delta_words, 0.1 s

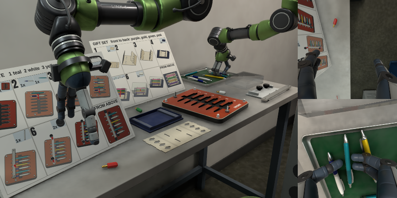R 397 443 1569, -1 100 0, -77 -1 -64, 18, tips 0 -19 129, 12 16 130, -12 17 131. L -150 261 563, 0 100 0, 58 0 -82, 126, tips 0 75 145, 12 -74 147, -12 -74 147. Base. Camera 449, 0 34 94, 100 1 0

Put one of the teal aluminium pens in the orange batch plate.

R down 3 tipaway 0 open 1t500500500i500501501m500500500 L right 0 B500500500
